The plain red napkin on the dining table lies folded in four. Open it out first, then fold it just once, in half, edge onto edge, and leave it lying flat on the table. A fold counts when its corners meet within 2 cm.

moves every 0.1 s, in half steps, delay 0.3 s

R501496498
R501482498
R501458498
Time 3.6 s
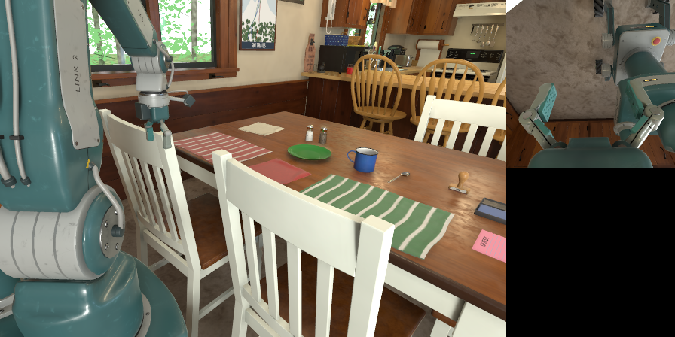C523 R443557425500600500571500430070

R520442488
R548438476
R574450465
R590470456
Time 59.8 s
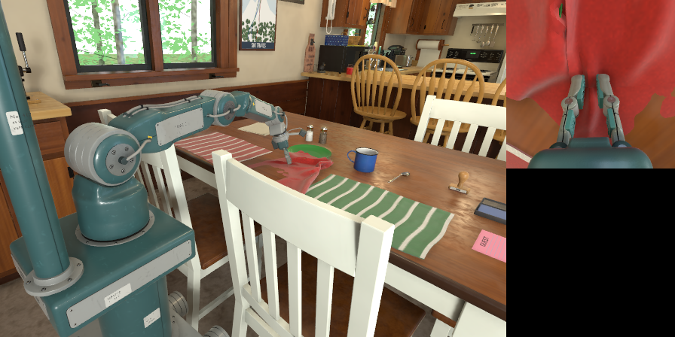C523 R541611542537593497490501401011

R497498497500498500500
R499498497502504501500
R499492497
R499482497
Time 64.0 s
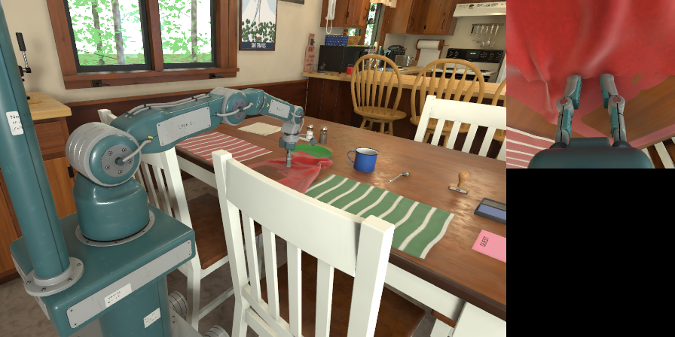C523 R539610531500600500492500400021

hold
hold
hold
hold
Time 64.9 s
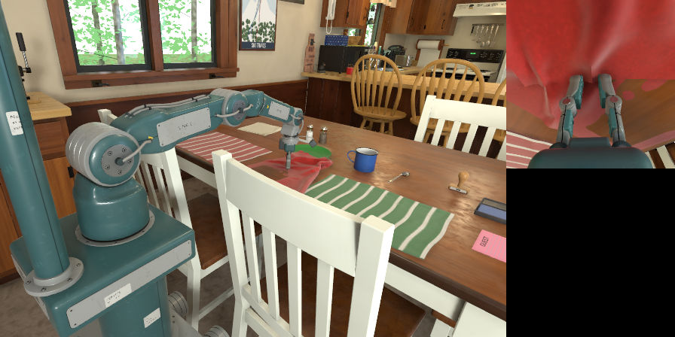C523 R539612531500600500492500400016

R498496499500492500495
R498496499500498500500
R498496499500504500500
R499490497
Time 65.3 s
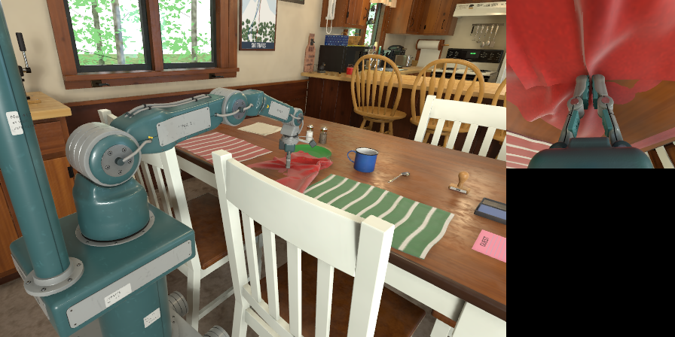C523 R539612531500600500493500400003

R499482497500502500500
R499472497
R498468499
R498476499
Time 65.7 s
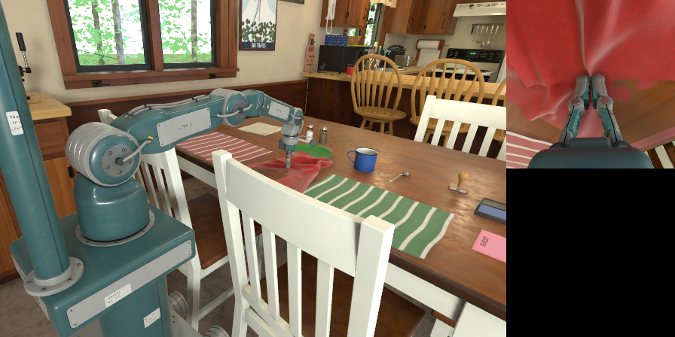C523 R539611531500600499493499400002

hold
hold
R499498497
hold
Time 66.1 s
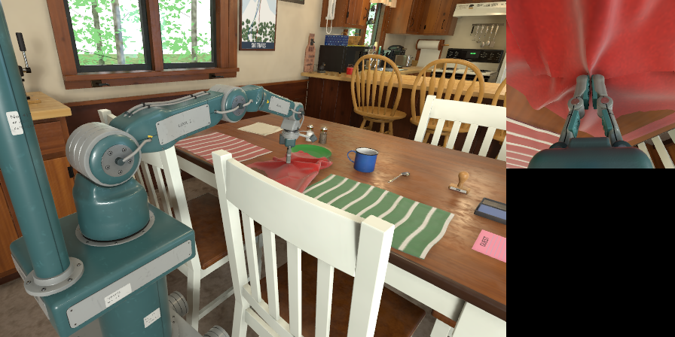C523 R539606531500600500492499400002

hold
R499508497
R499518497
R499518497
R499512497501502498521
R498504499501504498500
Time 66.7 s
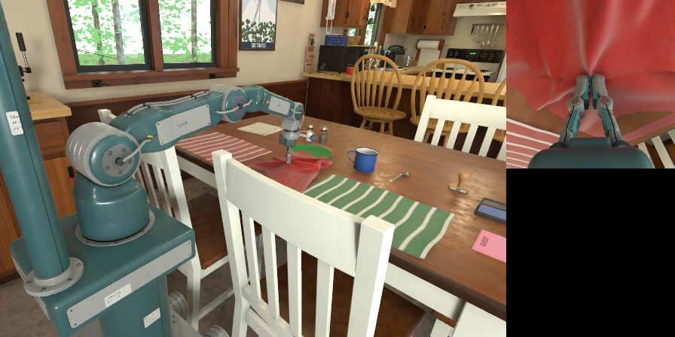C523 R539606531500600500492500400002

R498498499502506501500
R499494497502502501500
R499492497500496500500
R499478497500494500500
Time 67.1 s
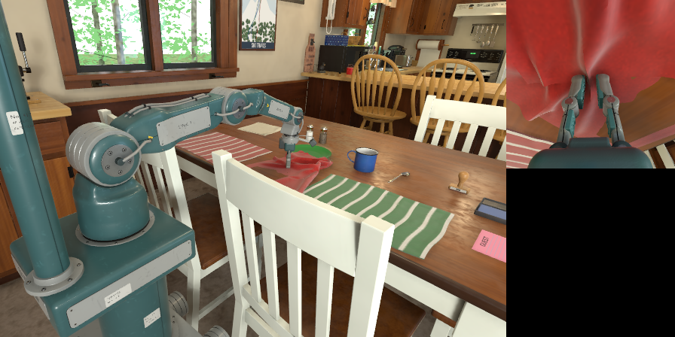C523 R539611531500600500491500400019

R498464493
R500460466
R503468437500500500497
R503476420
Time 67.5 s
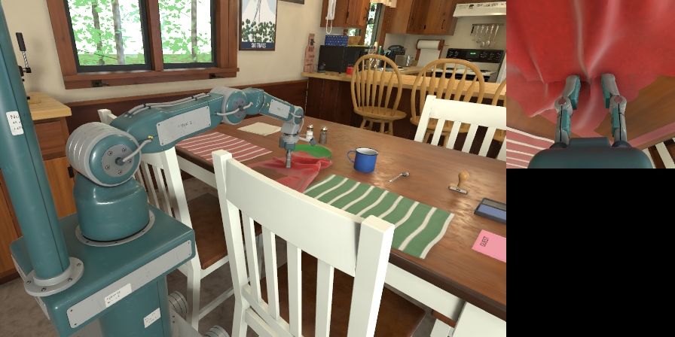C523 R539610531500600500492500400023

R502484419500500500496
R502488434
R501490453
R501494475
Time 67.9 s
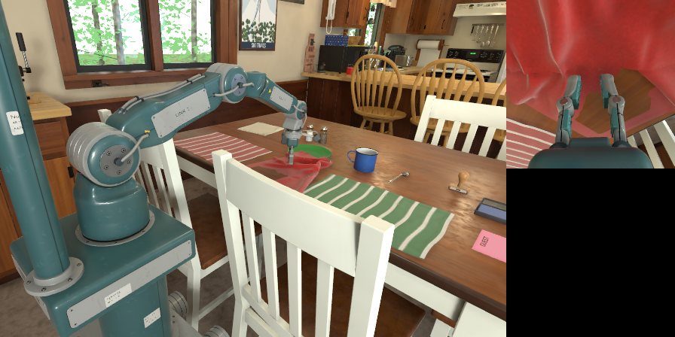C523 R540603519500600500492500400020

hold
hold
hold
hold
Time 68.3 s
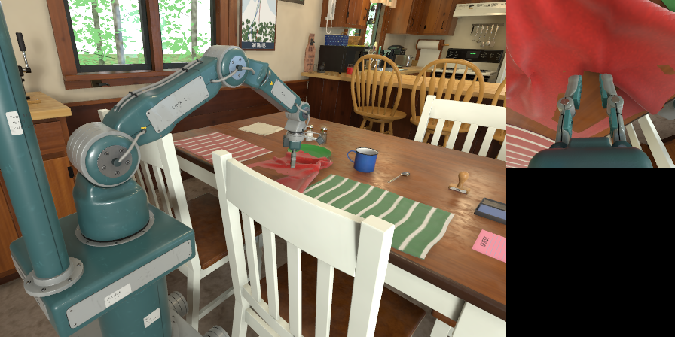C523 R540601509500600501492501400019

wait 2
R500498500
hold
R498496499
hold
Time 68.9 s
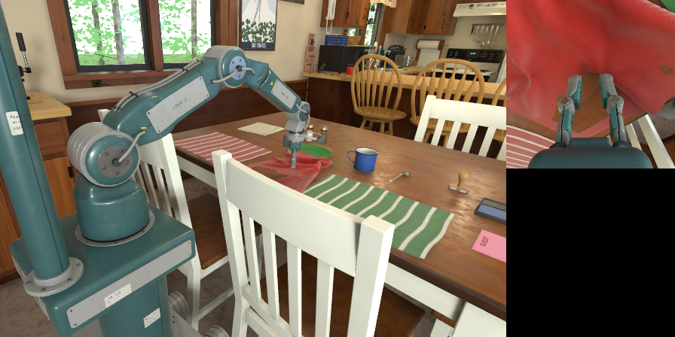C523 R540601509500600500492500400019

R497502507
R498514523500502500500
R495524535
R495530541500502500500
R498526533
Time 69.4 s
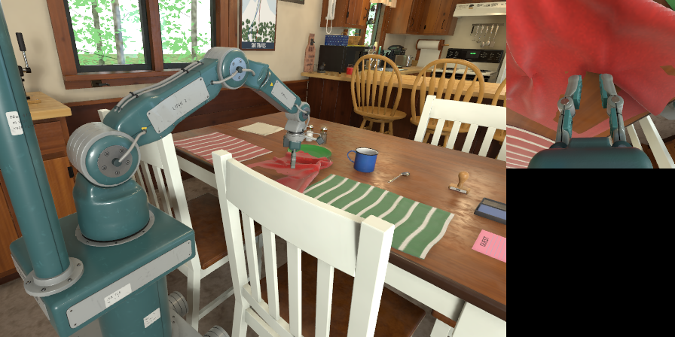C523 R540602510500600500492500400019

R497520518
R498516506
R497514501
R498510499
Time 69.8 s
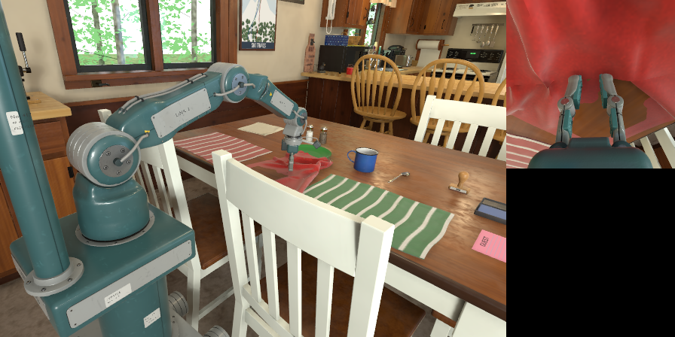C523 R540608518500600500491500400019

hold
hold
hold
R499498497500504500491
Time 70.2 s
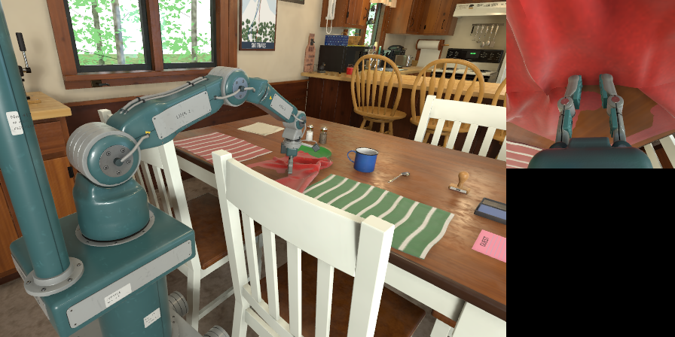C523 R539612519500600500491500400019

R499498497500508500491
R501498498500502500491
R501498498500494500495
R499498497500492500495
R498498499500492500495
R498498499500498500500
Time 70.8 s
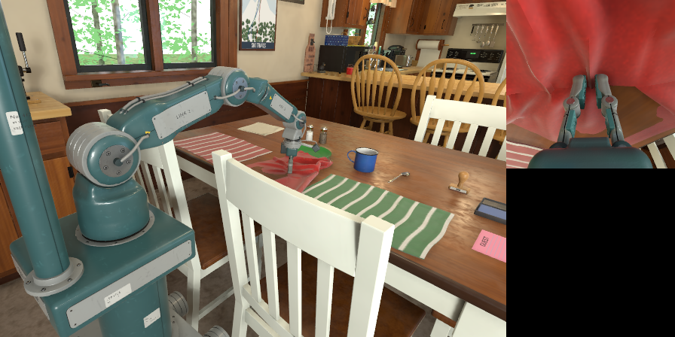C523 R539612519500600500488500401009

R499496497500504500500
R499490497500506500500
R498482499
R498472499
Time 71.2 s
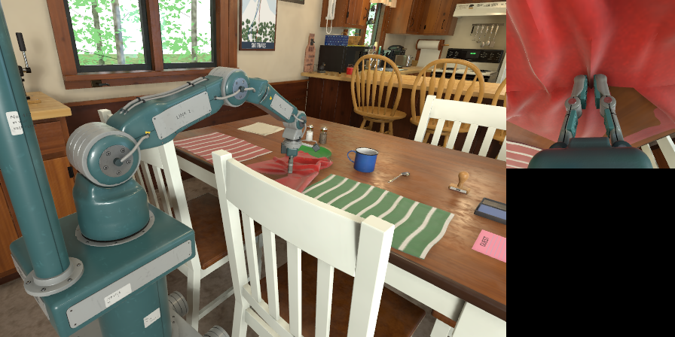C523 R539612519500600500493500400002

R498468499
R501478498
hold
hold
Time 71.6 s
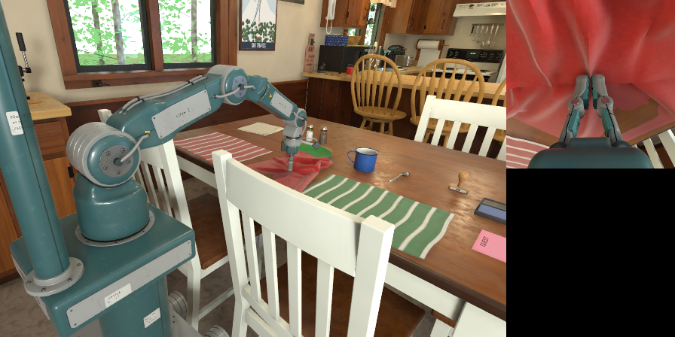C523 R539609519500600500490500400002

hold
R498496499
hold
hold
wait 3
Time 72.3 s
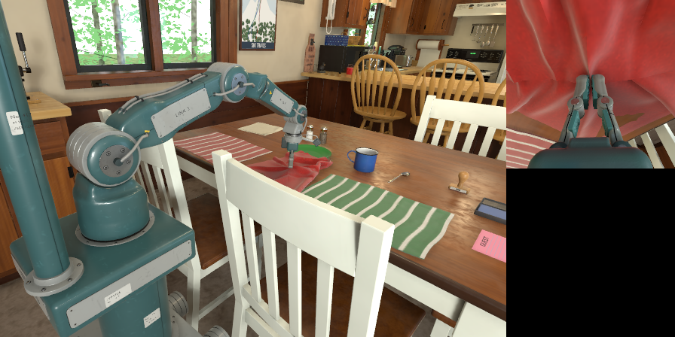C523 R540606519500600500490500400002

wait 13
R498508499
R499520497
R499520497
R499512497501500498521
R498504499501504498500
R498498499500506500500
R498496499500500500500
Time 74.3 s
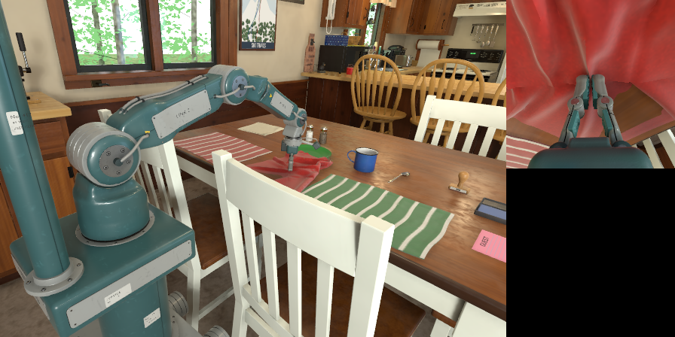C523 R540609519500600500490500400002

R498492499500494500500
R500474500
R501458503500494500500
R502462505500466500500
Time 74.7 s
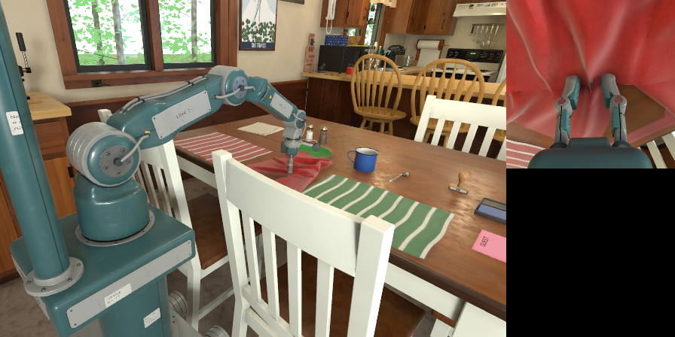C523 R539611519500600500488500401023

R503476508500436500497
R505486510500424500500
R504490512500420500500
R504492512500418500500
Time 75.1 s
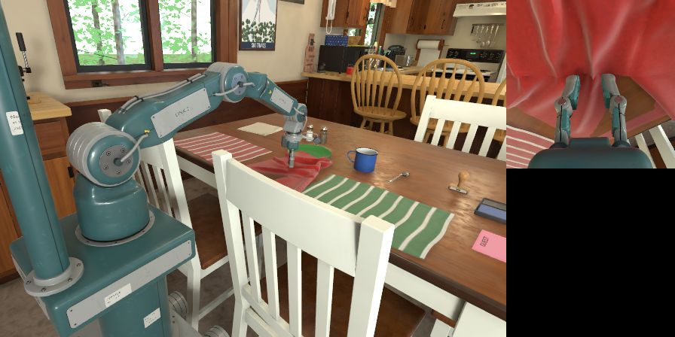C523 R540604520500600500502500400023

R506492513500416500500
R506490513500418500500
R504492512500418500500
R506492513500418500500
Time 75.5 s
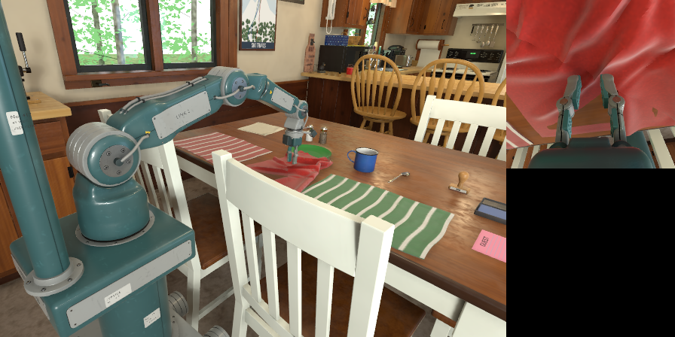C523 R541603522500600500559500419020

R505492510500422500500
R502494505500452500500
R499496502500484500500
R498496499
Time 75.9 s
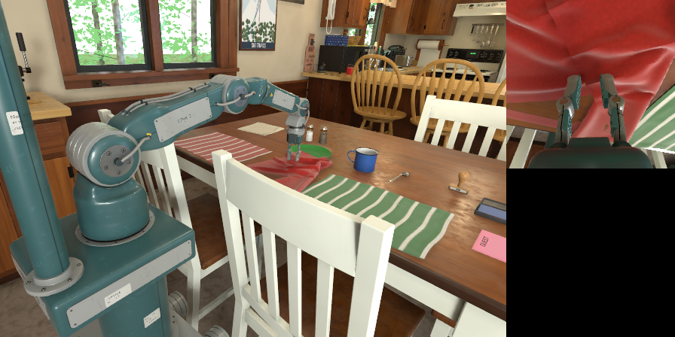C523 R543601526500600500595500469020

hold
hold
hold
hold
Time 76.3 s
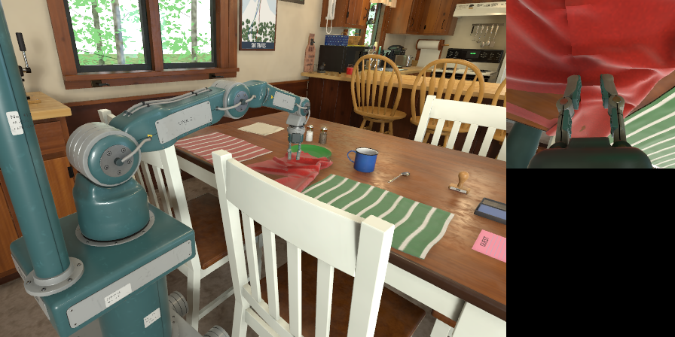C523 R543601527500600500600500491020

R498496495
hold
R499496497
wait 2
R498520493500496500500
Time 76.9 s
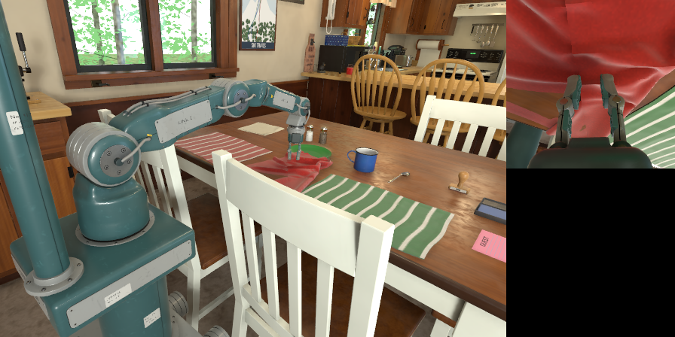C523 R543601526500600500600500490020

R499540487500492500500
R501540487500492500500
R499528491
R498522495
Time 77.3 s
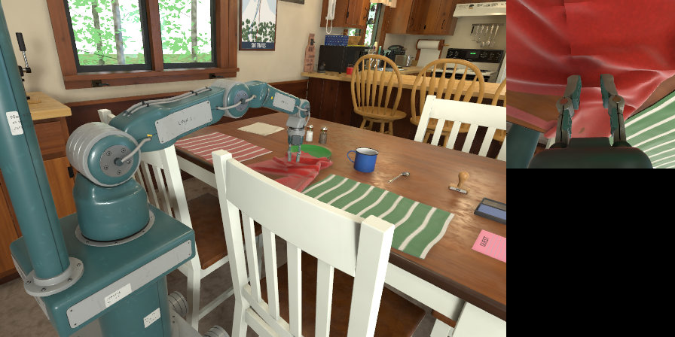C523 R543604525500600500600500493020

R499516497
R499508497
R499500497501498498497
hold
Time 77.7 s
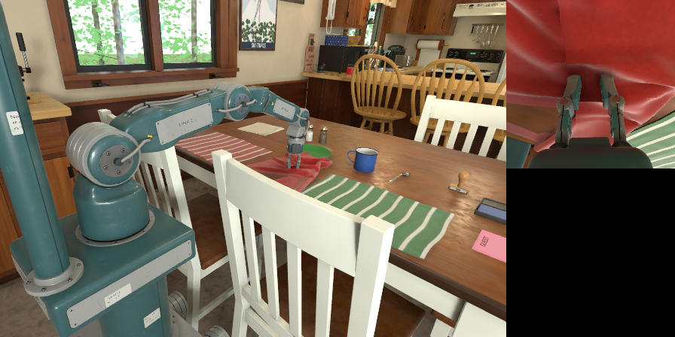C523 R543611524500600500600500495020

R499500497500500500500
hold
hold
R498498499500504500491
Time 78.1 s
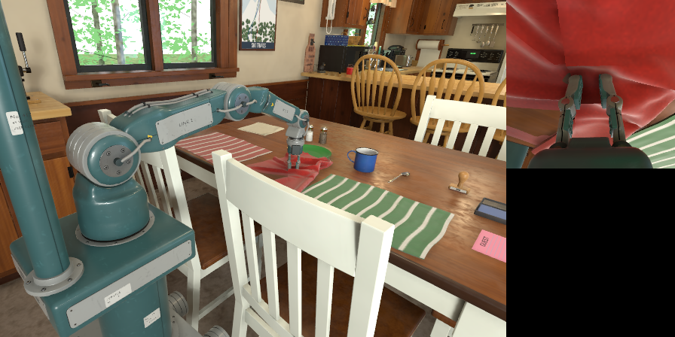C523 R543612524500600500600500496018

R498498499500506500491
R499498497500502500495
R499498497500496500500
R499498497500492500500
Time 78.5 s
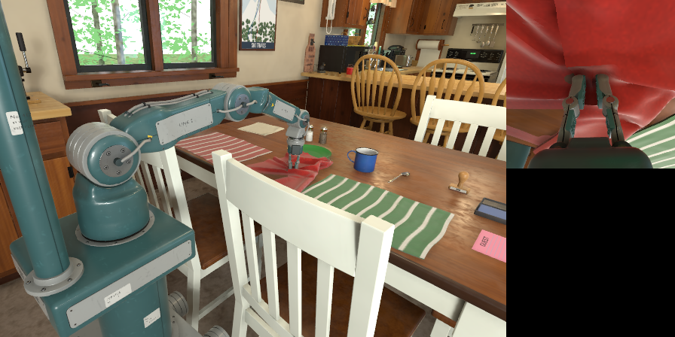C523 R543612524500600500600500494007

R498498499500492500495
R498498499500498500500
R499496497500504500500
R499490497
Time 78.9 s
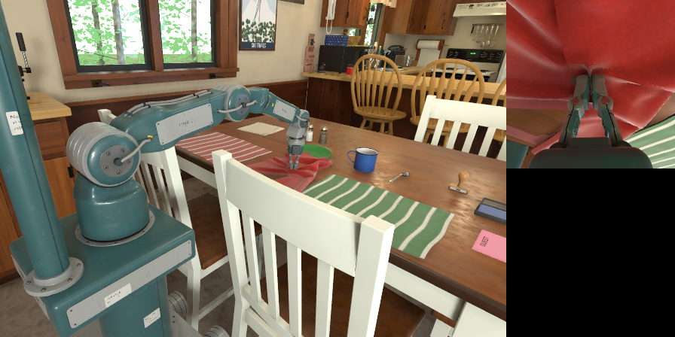C523 R543612524500600500600500496002

R498482499501502498500
R498472499
R498468499
R499478497
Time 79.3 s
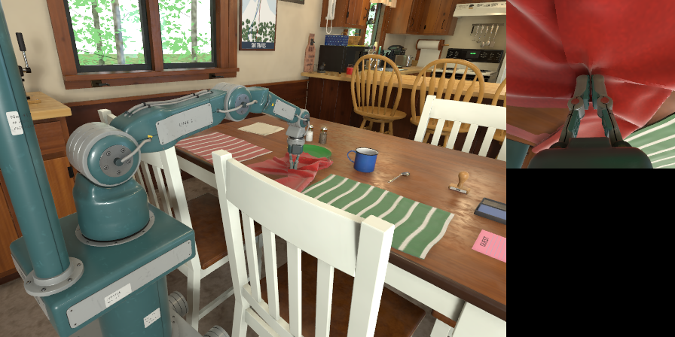C523 R543611524500600500600500496002

hold
hold
hold
hold
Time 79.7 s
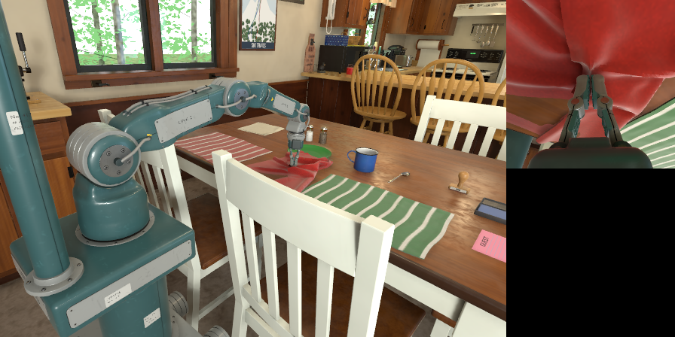C523 R543606524500600500600500496002

R510482487503490497500
R519466473505480493500
R530454462507474492500
R535452456506470490500
R542458452504462491500
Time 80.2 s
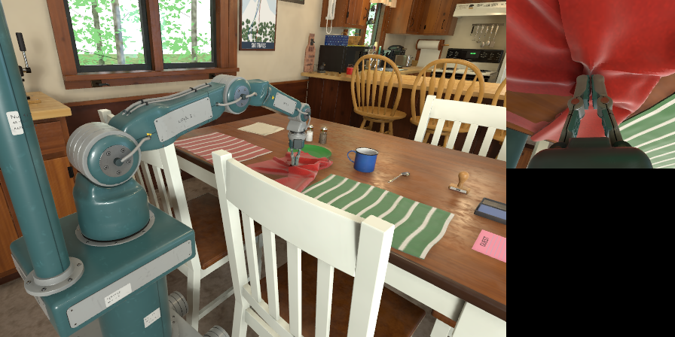C523 R545604522502600501600498501002

R547470452500454494500
R553484452498450495500
R555492453496448494500
R557502453494448493500
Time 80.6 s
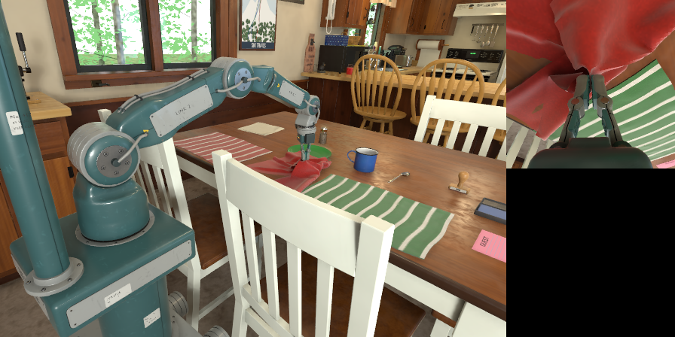C523 R554596513507600506596491527002

R558508456495448491500
R556518462496452488500
R552524467500458483500
R550530470501462481500
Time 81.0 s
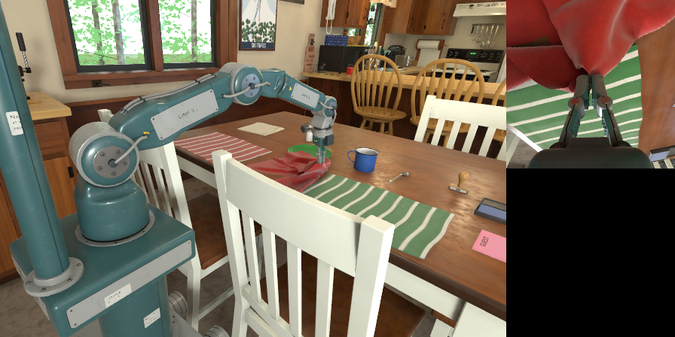C523 R566595502509599506578489562002

R550530472500462483500
R544530476500466485500
R535524482501472486500
R520512488501484492500
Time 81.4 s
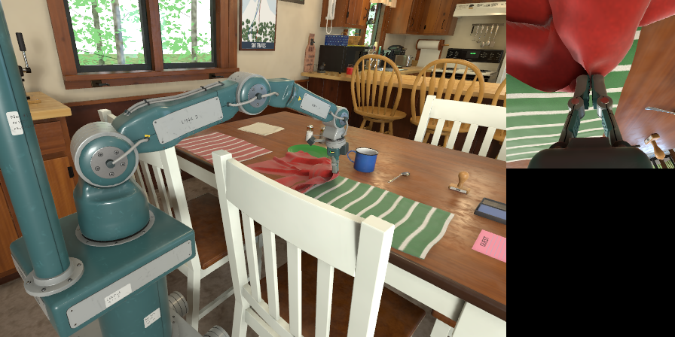C523 R578602495518598510552482583002

hold
R498496499501500498500
hold
hold
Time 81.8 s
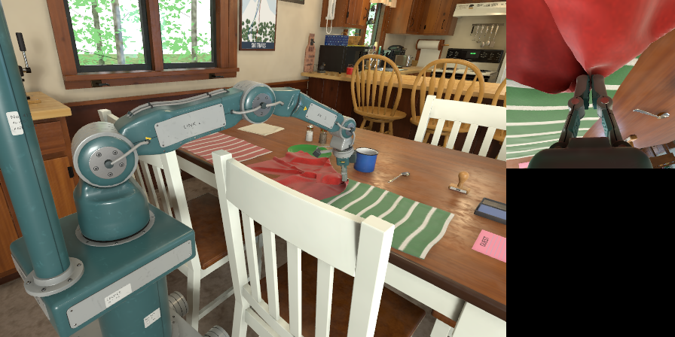C523 R585606492523596514536478591002

hold
hold
hold
R497496501
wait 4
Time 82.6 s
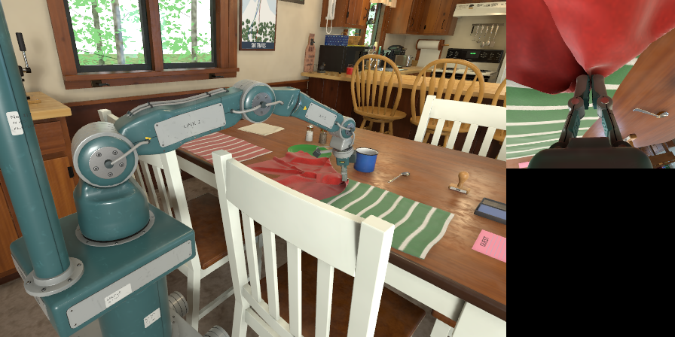C523 R585606492524596514536478591002

R498496499502504501524
R496496499502506501500
R496492499500500500500
R496486499498494499500
R494468498
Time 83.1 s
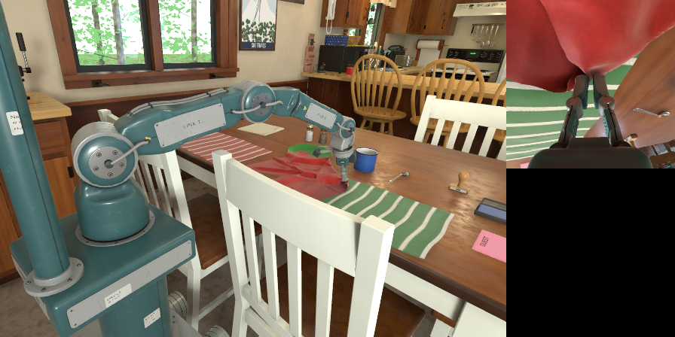C523 R585606492524596514537478590005

R491450496500504500500
R482450502502528505500
R476464506505556510497
R473482509503576514500
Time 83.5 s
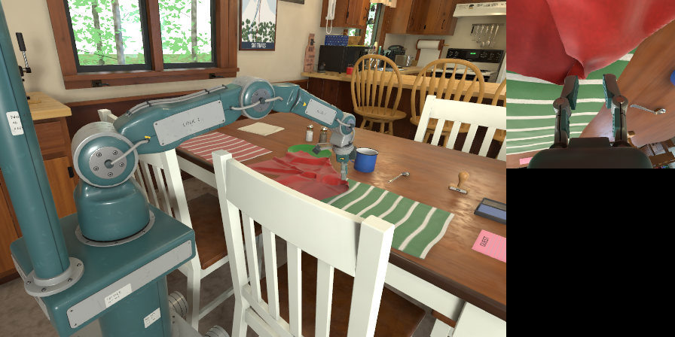C523 R584603492524596514536478591026

R474492511504584517500
R473500513504588517500
R472500512504590517500
R470502512504590517500
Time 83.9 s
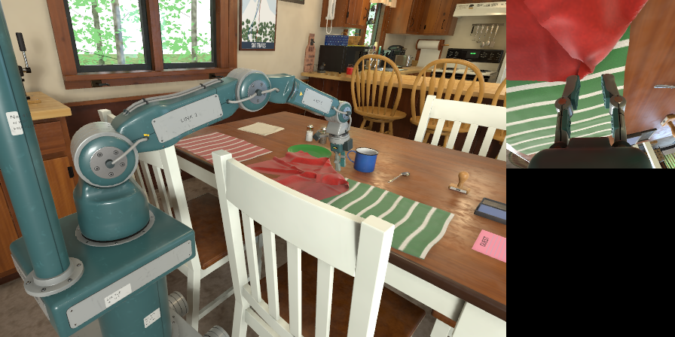C523 R579596494520598506574481565023

R472500512504590517496
R472500512504588517500
R472502511505582515500
R483500506503550508500
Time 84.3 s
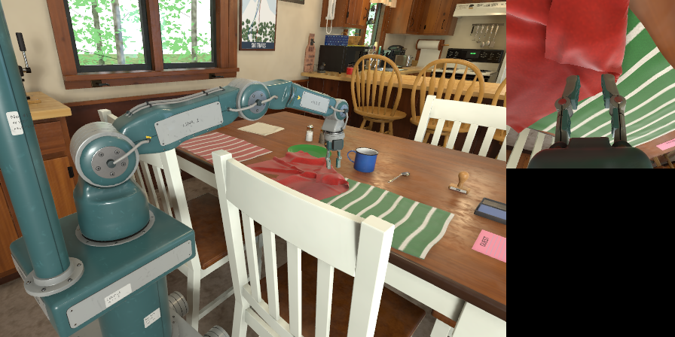C523 R574597497509600499600491502023

R493498502501516503500
hold
hold
R490512492500492500500
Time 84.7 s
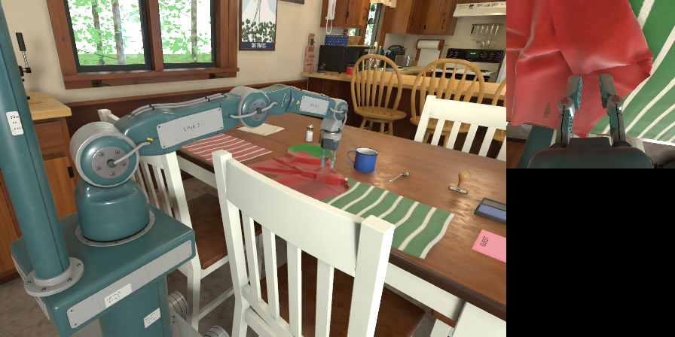C523 R570597499501600500590499457019

R484530485500482500500
R480542479500476500500
R479544477500476500500
R485534483500484500500
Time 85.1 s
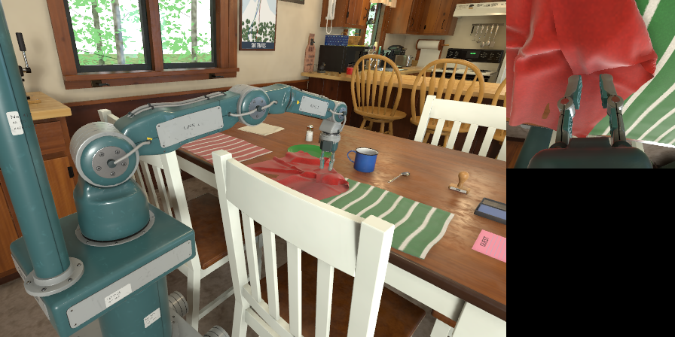C523 R568600498500600500591500459019

R492520493
R496516499500498500500
R498514499
R498506499
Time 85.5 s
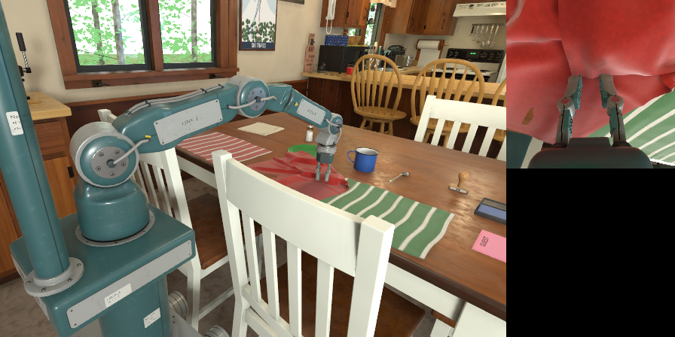C523 R565609494500600500596500473019

hold
hold
R498498499500504500491
R498496499500506500491
R498496499500502500491
